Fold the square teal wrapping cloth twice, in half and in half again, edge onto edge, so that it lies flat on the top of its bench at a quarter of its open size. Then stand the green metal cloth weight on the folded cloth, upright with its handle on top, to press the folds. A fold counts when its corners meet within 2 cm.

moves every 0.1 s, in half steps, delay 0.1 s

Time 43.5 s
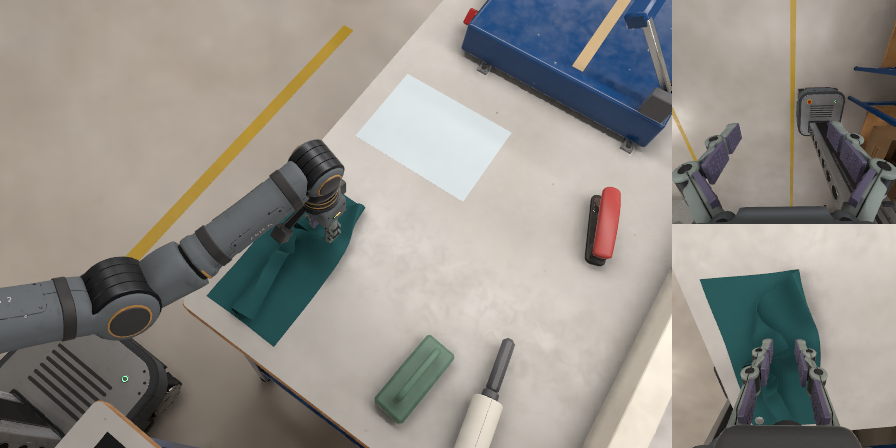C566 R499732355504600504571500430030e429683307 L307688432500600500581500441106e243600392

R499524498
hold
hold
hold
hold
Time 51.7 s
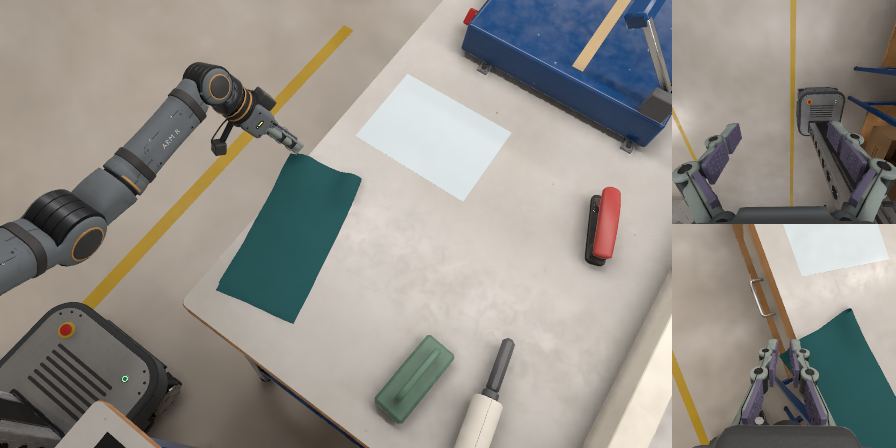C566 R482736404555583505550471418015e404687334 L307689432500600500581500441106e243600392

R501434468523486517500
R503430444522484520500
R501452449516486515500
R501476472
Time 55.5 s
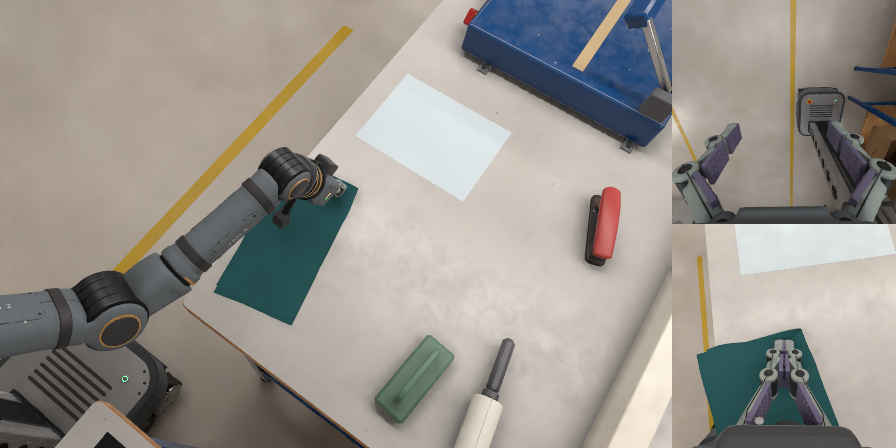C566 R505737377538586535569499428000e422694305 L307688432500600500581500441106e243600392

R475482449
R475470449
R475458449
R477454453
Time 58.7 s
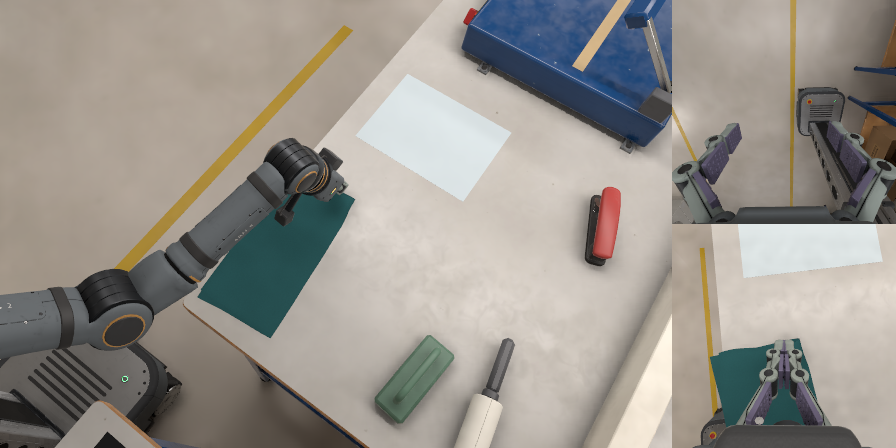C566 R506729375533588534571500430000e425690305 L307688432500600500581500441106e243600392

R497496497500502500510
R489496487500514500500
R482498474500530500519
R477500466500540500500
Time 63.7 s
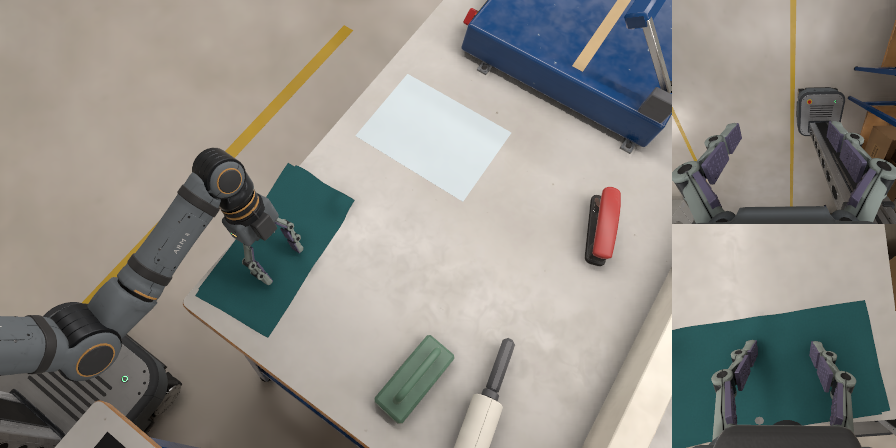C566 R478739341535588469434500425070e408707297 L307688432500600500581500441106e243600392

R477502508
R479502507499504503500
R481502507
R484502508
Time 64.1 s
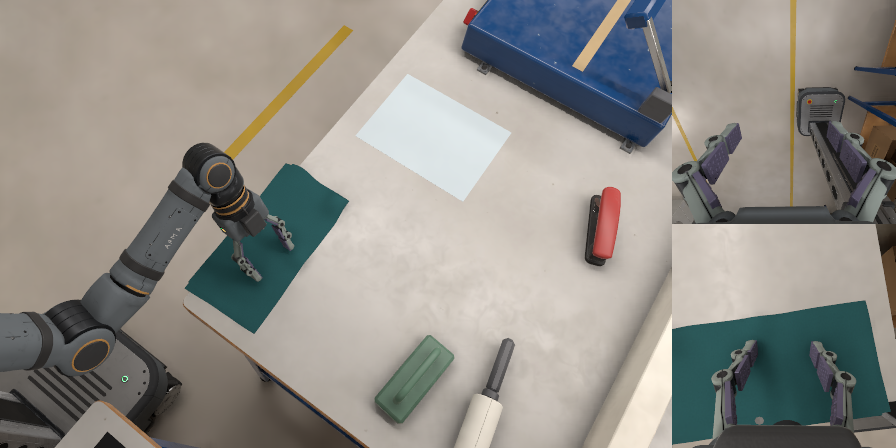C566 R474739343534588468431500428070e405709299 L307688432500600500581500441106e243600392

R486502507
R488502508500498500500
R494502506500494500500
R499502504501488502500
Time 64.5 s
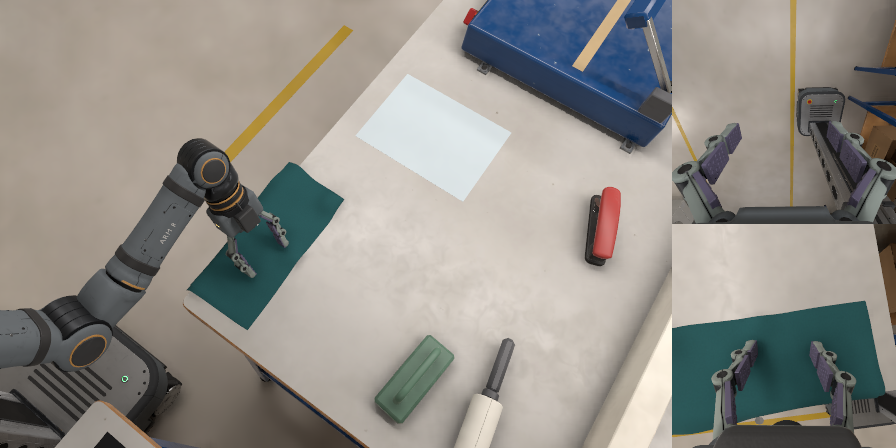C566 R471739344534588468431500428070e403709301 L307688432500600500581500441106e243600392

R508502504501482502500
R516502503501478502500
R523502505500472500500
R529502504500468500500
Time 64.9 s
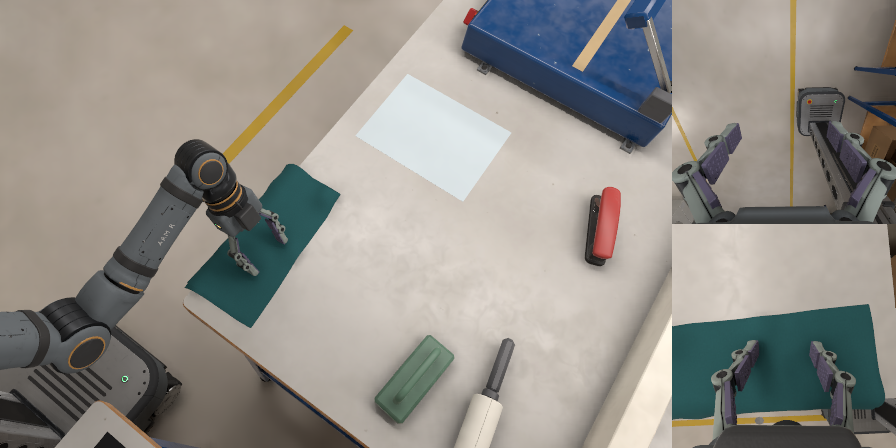C566 R472739345537588471438500421070e403709300 L307688432500600500581500441106e243600392

R534502507500466500500
R539502509500464500500
R543502512500462500500
R544502516500462500500
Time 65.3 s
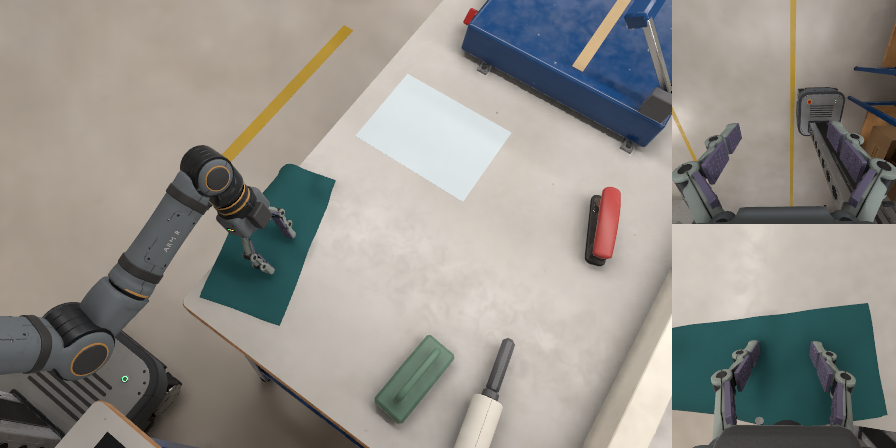C566 R478739347542588479456500410070e406709297 L307688432500600500581500441106e243600392

R545502518502462499500
R545502518502462499500
R545502518502464499500
R547502517502464499500
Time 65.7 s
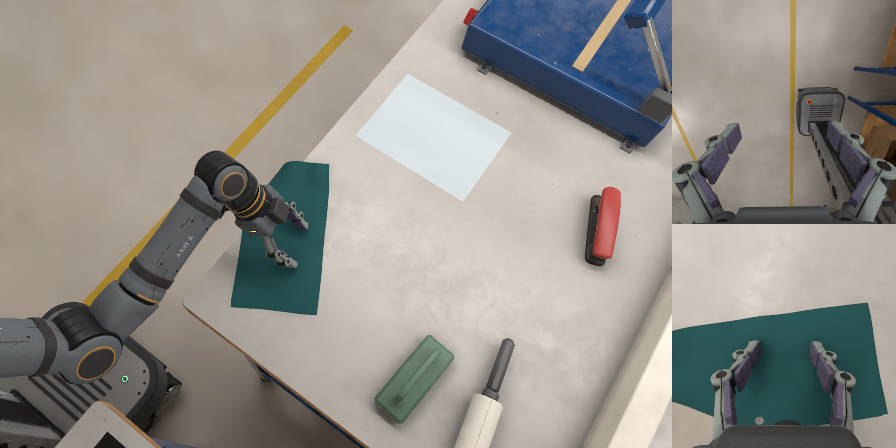C566 R486739350545589489478499402070e410707296 L307688432500600500581500441106e243600392

R549502519502464499500
R552502520502464499500
R554502521502462499500
R556502520502462499500
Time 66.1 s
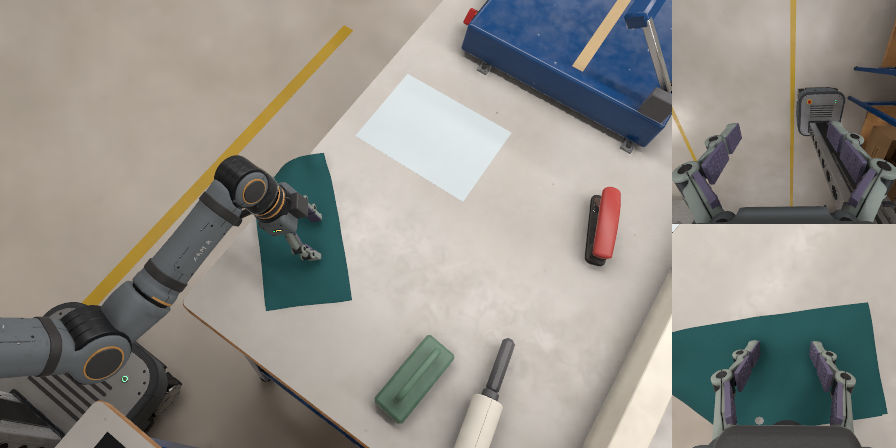C566 R495739354546589500501500400070e415703296 L307688432500600500581500441106e243600392

R554502521502462499500
R552502522501464497500
R548502521501466497500
R543500519502468499500
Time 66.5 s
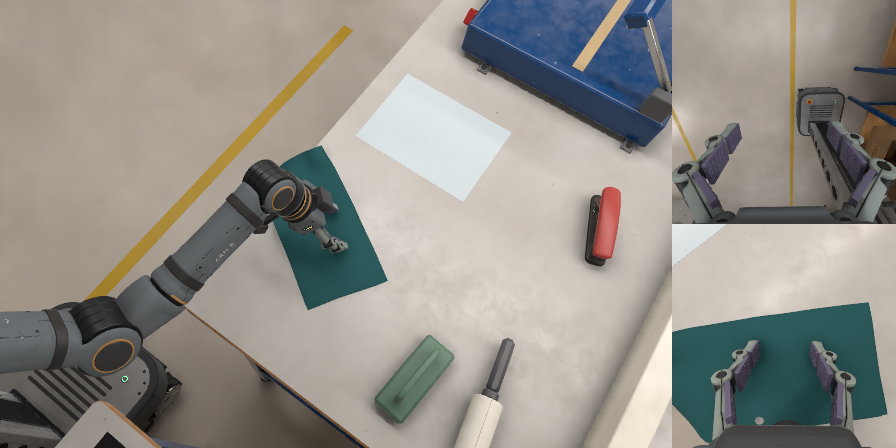C566 R505739359545589511524500403070e420698298 L307688432500600500581500441106e243600392

R538500516502472499500
R536500512502474499500
R533502509499476498500
R534500505499478498500
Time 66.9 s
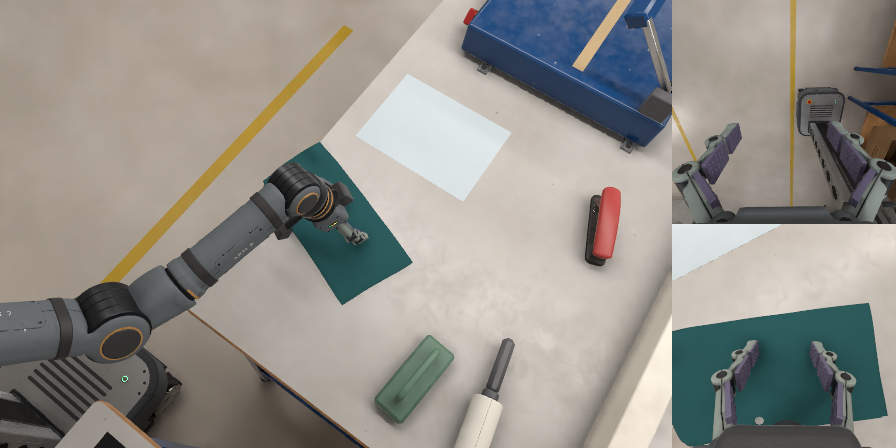C566 R512739362542589520542500409070e424692301 L307688432500600500581500441106e243600392

R532500501500482500500
R529500498502484499500
R518502498
R508502497499496498500
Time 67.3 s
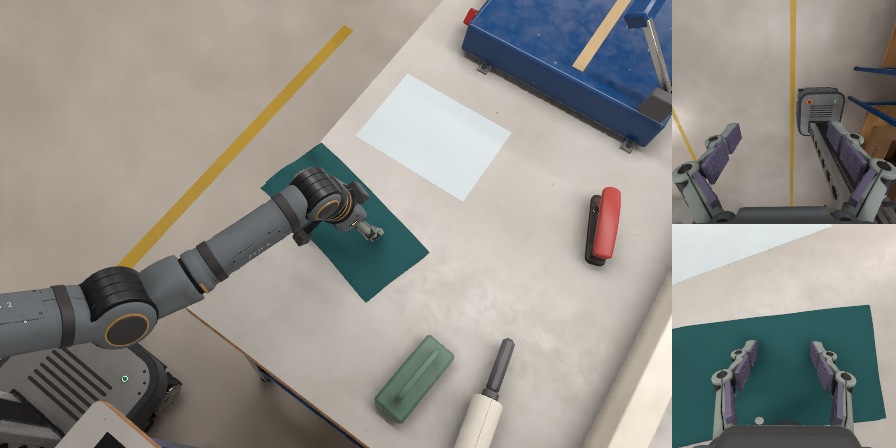C566 R518739363539589525553501415070e428686305 L307688432500600500581500441106e243600392

hold
hold
hold
R497488499
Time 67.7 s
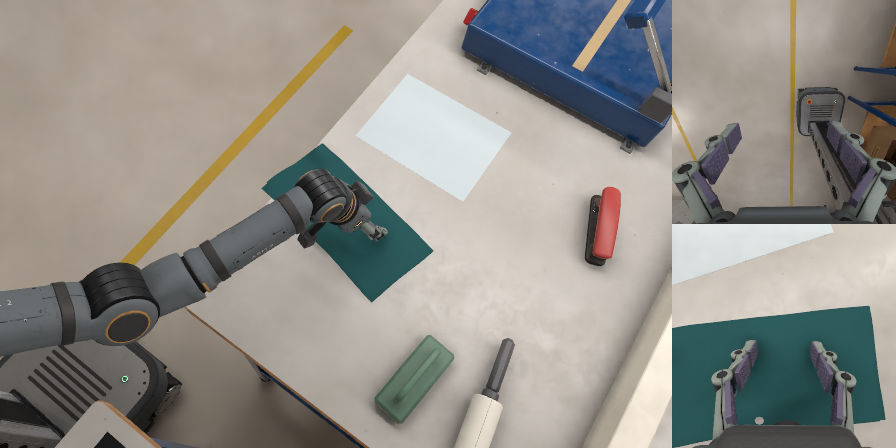C566 R519739363539589526555500417070e429685305 L307688432500600500581500441106e243600392

R494476500499500496495
R481454507493498492496
R463440515485494486490
R434440528478492480500
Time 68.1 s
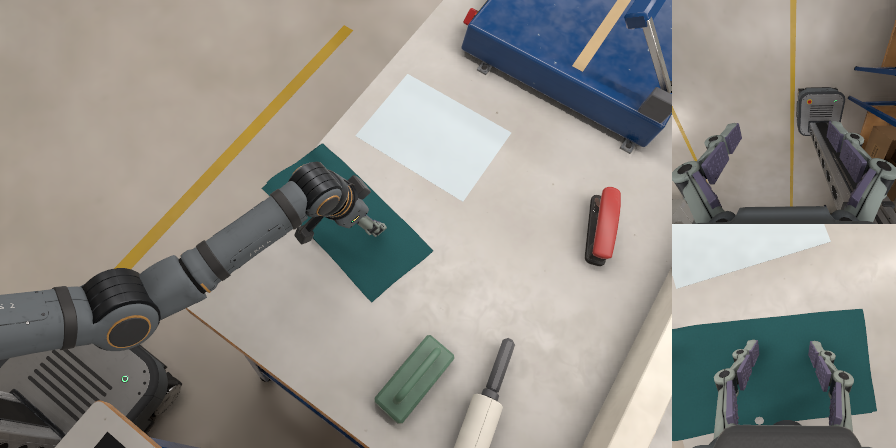C566 R518734364541588524556496417065e428687304 L307688432500600500581500441106e243600392

R410454541472492476490
R393472551470490475500
R386484556469490473500
R384494556468492471500
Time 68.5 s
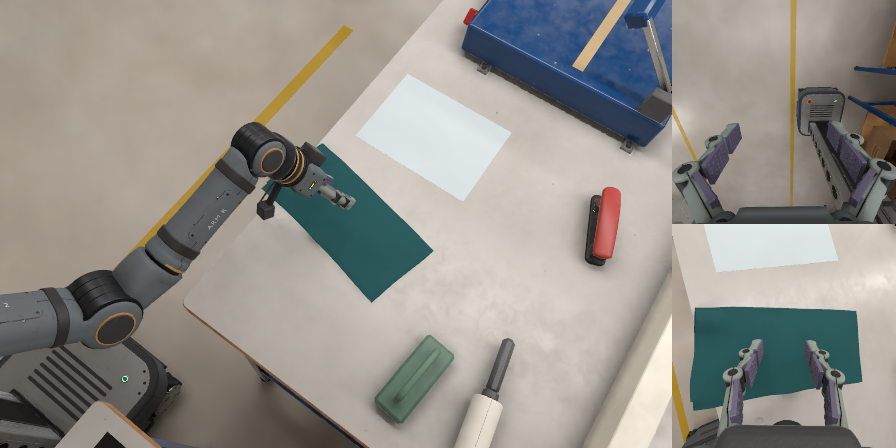C566 R501726372553584512559474424056e419696307 L307688432500600500581500441106e243600392

R384498556468492471500
R391504556469492473500
R403510556472492474500
R428524547474494475500
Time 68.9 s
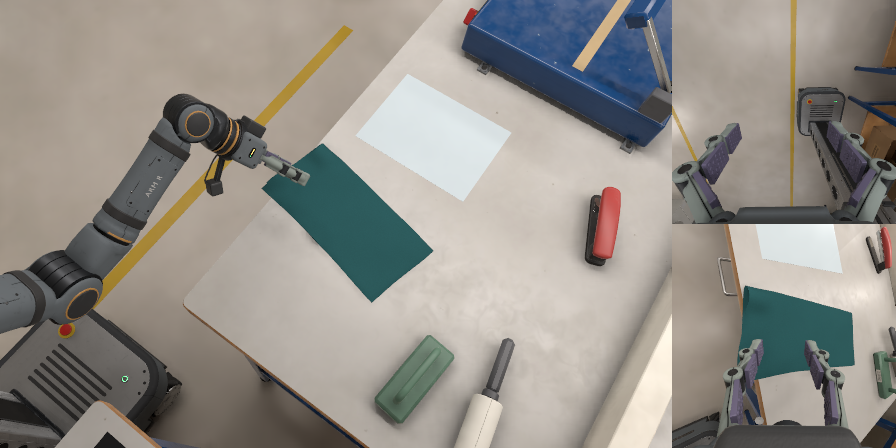C566 R481727382567574500556449434056e399705317 L307688432500600500581500441106e243600392

R453534536475496477500
R478544521478498480500
R492546507481500483500
R506546492488500490500
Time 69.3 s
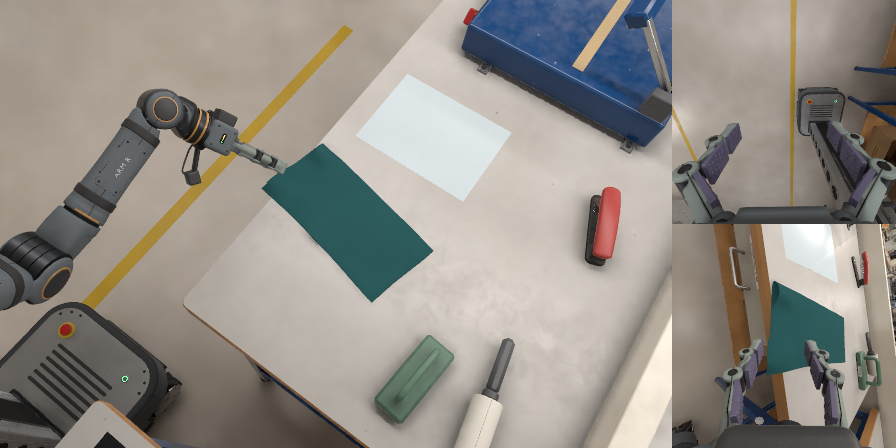C566 R473733389577563491549432445056e386704325 L307689432500600500581500441106e243600392

R512540481494500494500
R517532477
R515528478
R512516485
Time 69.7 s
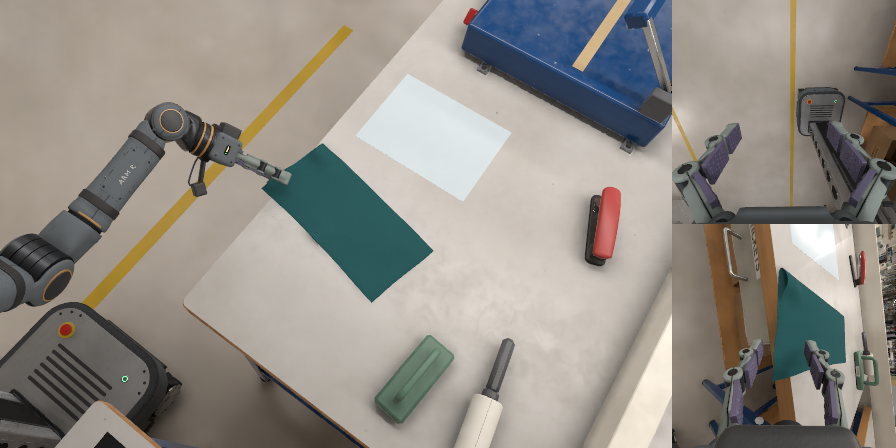C566 R475741386580559488546428448056e386705325 L307688432500600500581500441106e243600392

hold
hold
hold
R501492496500500500491
R504486492502500499480
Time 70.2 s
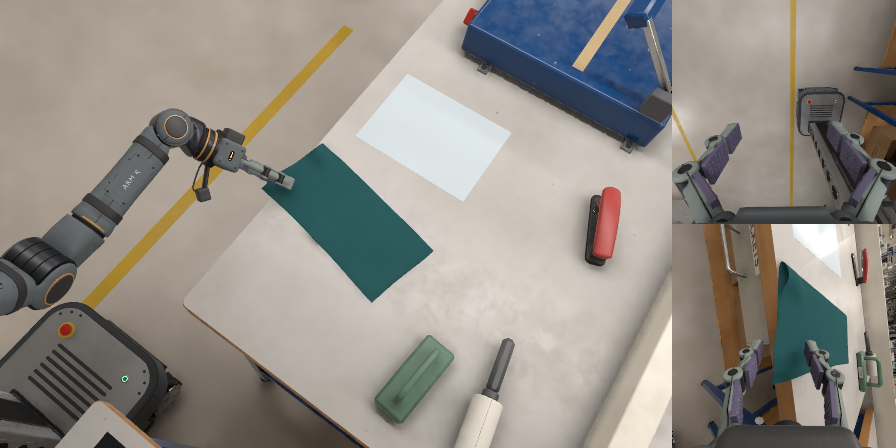C566 R476742385580559488546428448056e387705323 L307689432500600500581500441106e243600392

R502484493
R501488496500500500468
R497490499
R496490501500500500472
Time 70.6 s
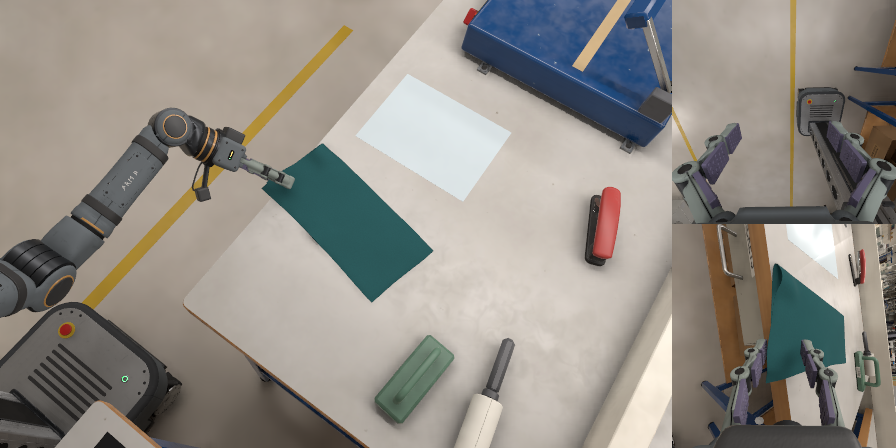C566 R477740384580559488546428448040e387706323 L307688432500600500581500441106e243600392

R495490504
R496490501500500500488
R498492501
R499492498
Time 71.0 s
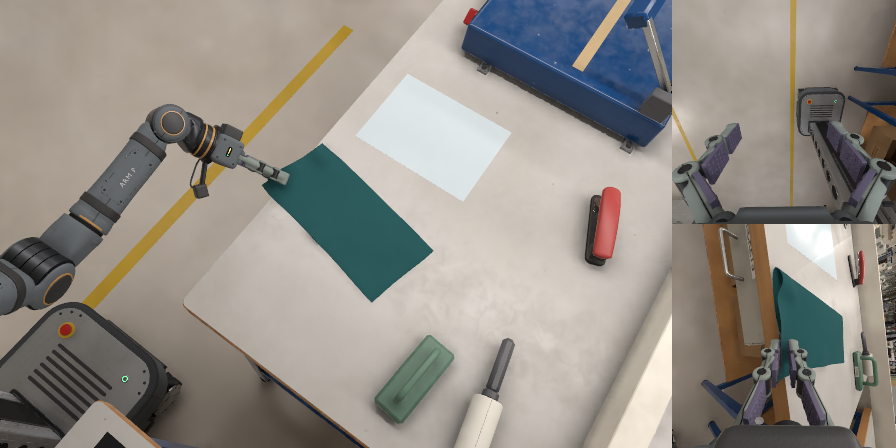C566 R476739385580559488546428448006e387706323 L307689432500600500581500441106e243600392

R501494497
hold
R502496495
R502494495
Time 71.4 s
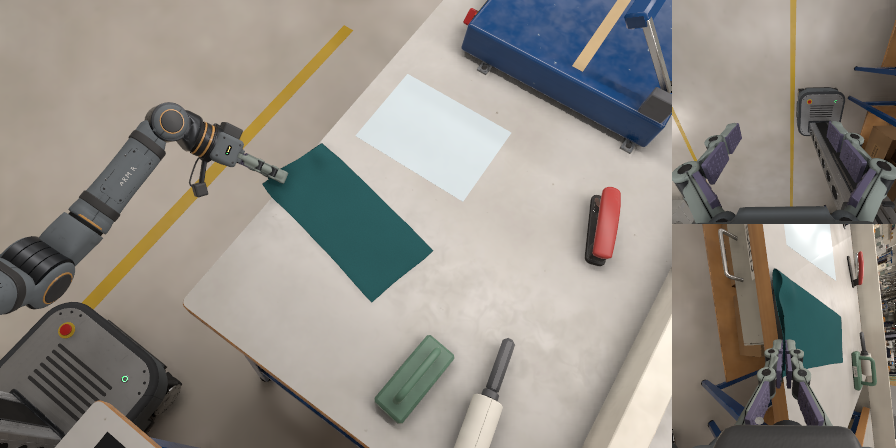C566 R476738385580559488546428448002e387705324 L307688432500600500581500441106e243600392

hold
hold
hold
R501486496503500503500
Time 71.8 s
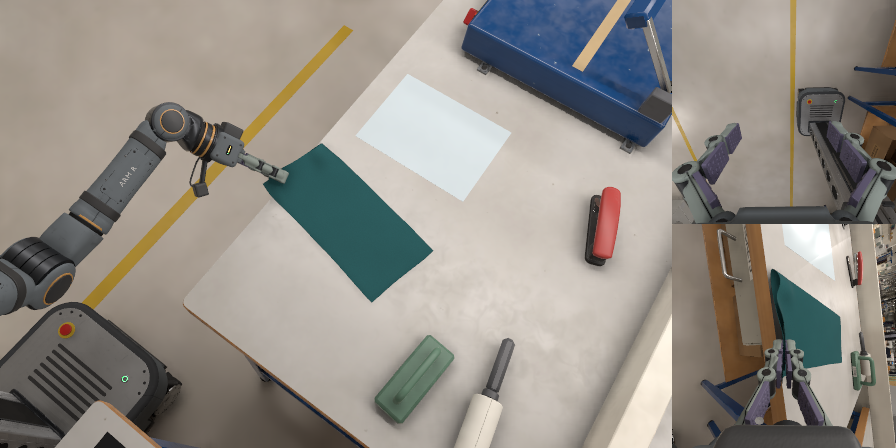C566 R476738385580559488546428448002e387705323 L307688432500600500581500441106e243600392

R504472492509500507500
R506456487513500512500
R509446484516500515500
R513434478519500517500
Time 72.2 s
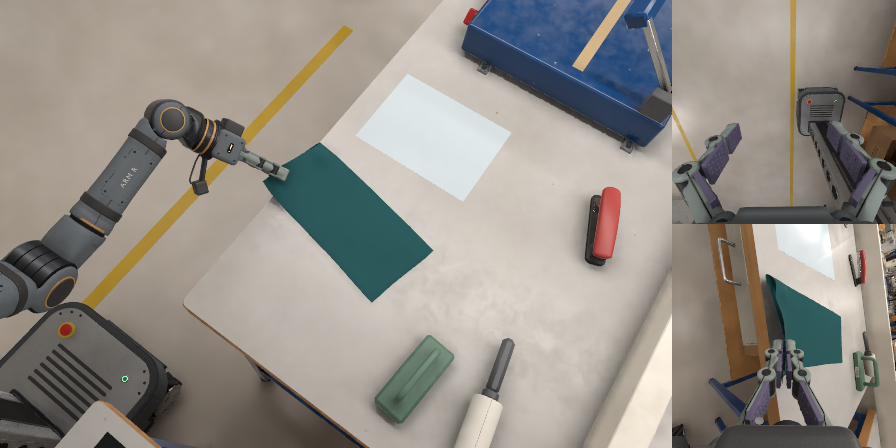C566 R477732384576564492550433444002e388706322 L307689432500600500581500441106e243600392

R518430474522500520500
R525430468525500521500
R529432462525500521500
R535436456525500521500
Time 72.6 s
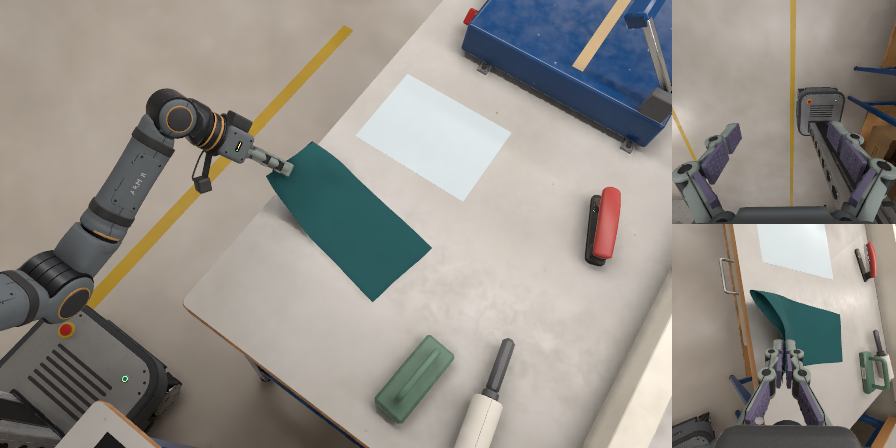C566 R480720379568573502557449436002e395706318 L307689432500600500581500441106e243600392

R540442452523500524500
R543450448523500524500
R546456445525500523500
R549462442525500523500
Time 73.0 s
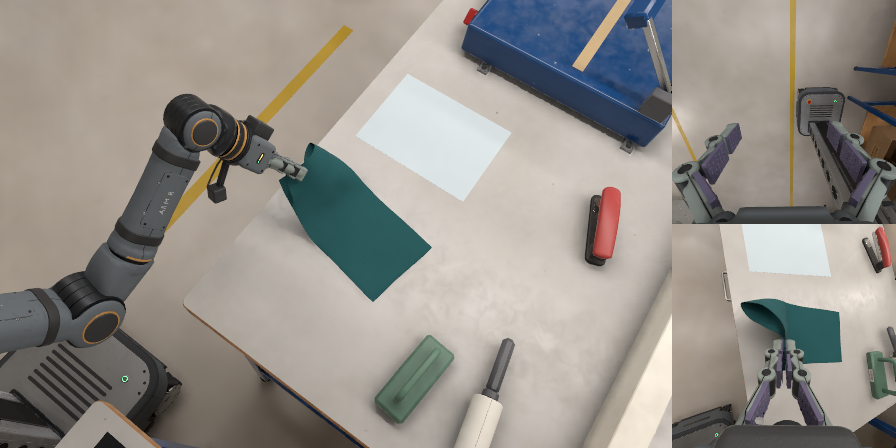C566 R487710371557581513563467430002e410703308 L307688432500600500581500441106e243600392

R551468439525500523500
R552478439525500523500
R554486438525500523500
R556494437528500524500
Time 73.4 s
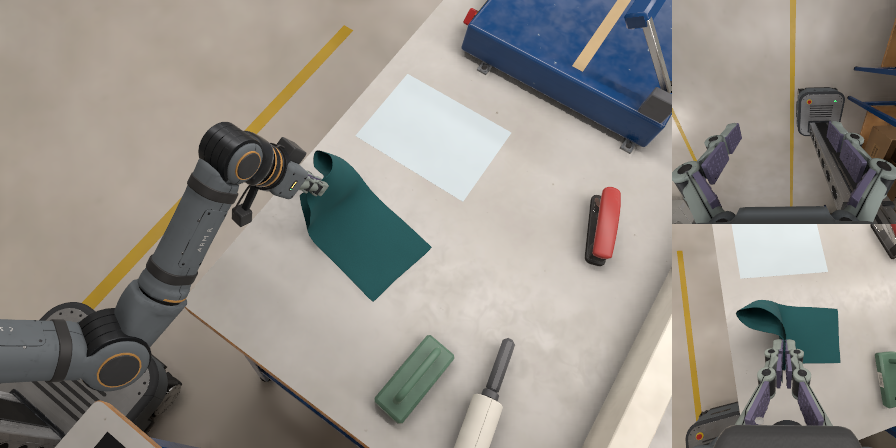C566 R497705361545585526566488426002e424695292 L307688432500600500581500441106e243600392

R555500436528500524500
R554510436527500522500
R552518439527500522500
R551526441525502523500
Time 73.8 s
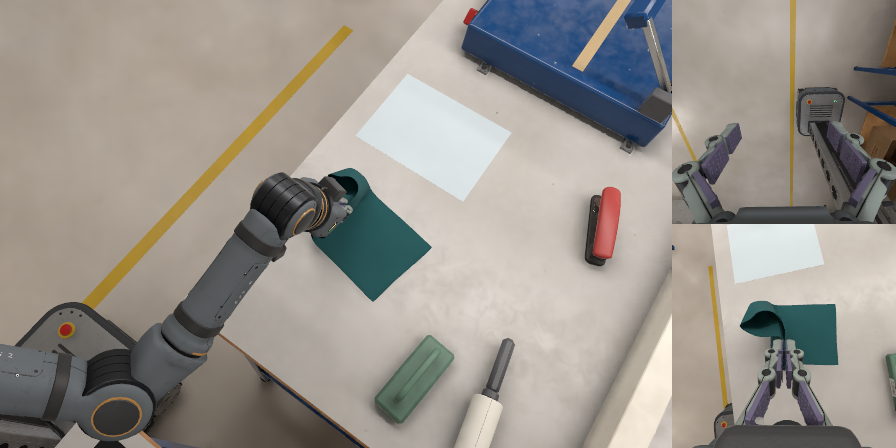C566 R507706350532585541567510426002e432685275 L307688432500600500581500441106e243600392

R550532444525502521500
R548540449521502518500
R543546453518502515500
R536552459512500509500
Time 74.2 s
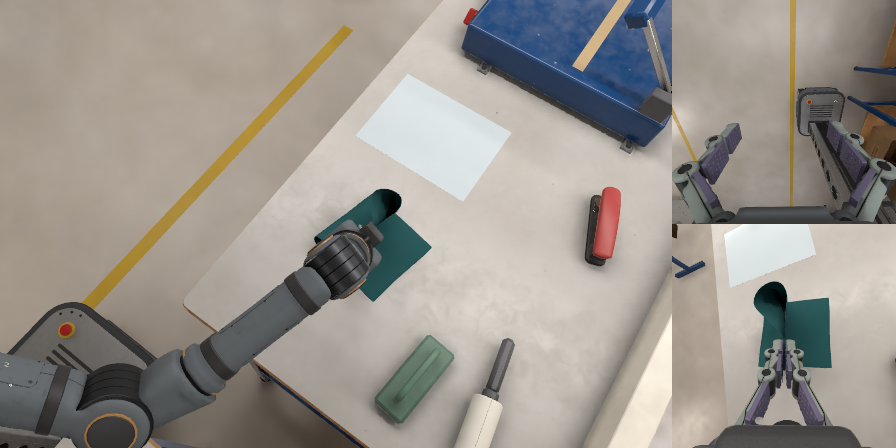C566 R517712340521582554564530429002e434679270 L307688432500600500581500441106e243600392

R532556465
R526556472
R520554478
R512548485
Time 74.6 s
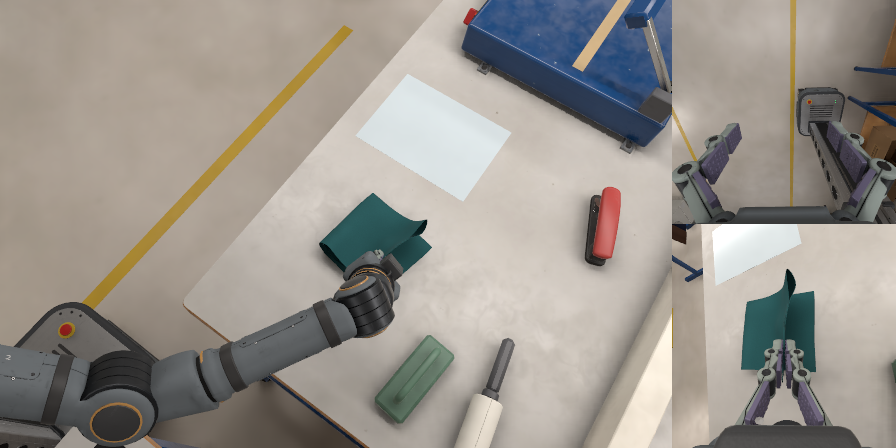C566 R523723333518580557563535431002e436679274 L307688432500600500581500441106e243600392

R507540491
R502524495
hold
hold
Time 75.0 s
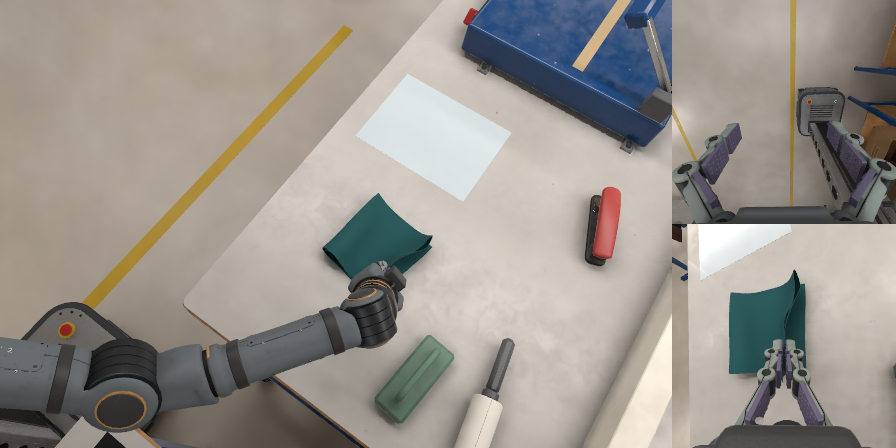C566 R525730332518580557563535430002e436679278 L307688432500600500581500441106e243600392

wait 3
R497496499
hold
hold
R495502498500502500500
R493506498
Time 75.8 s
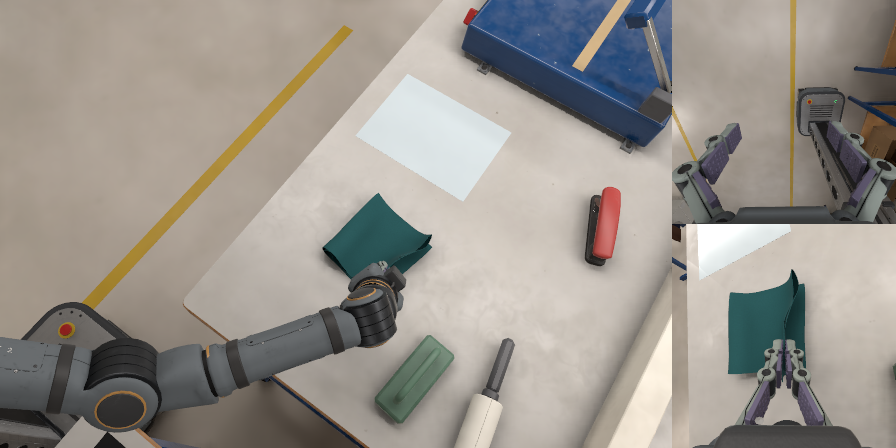C566 R525730332519581556563534430002e436679278 L307688432500600500581500441106e243600392

R493512498
R495514498
R497514497
R497512497
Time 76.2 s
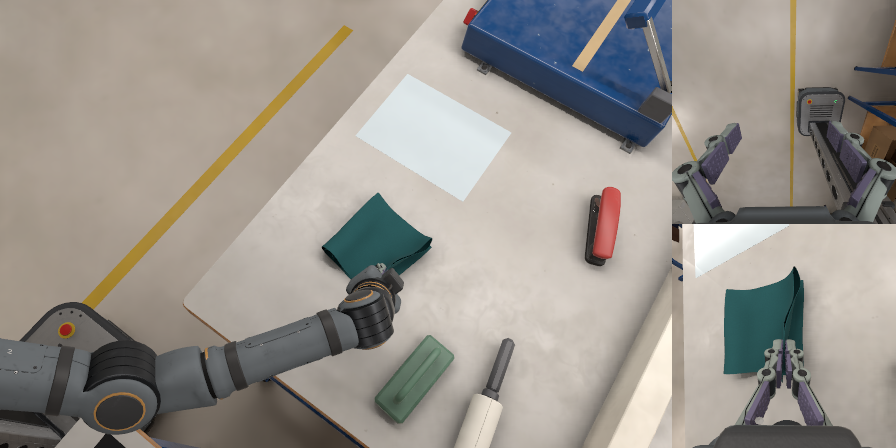C566 R524733332519581556562534430002e435680277 L307688432500600500581500441106e243600392

hold
hold
R497500499500500500500
hold
R497502499
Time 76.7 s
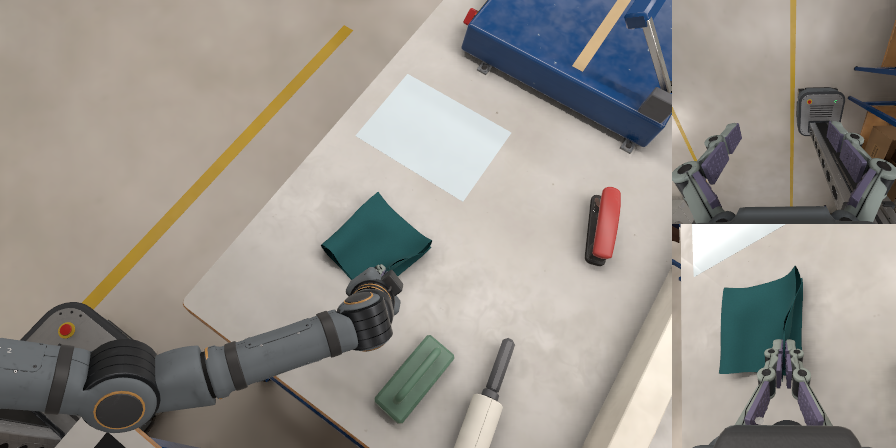C566 R524734332519580556562534430002e435680278 L307688432500600500581500441106e243600392

R497500499
R494490500
R491476503
R484458510
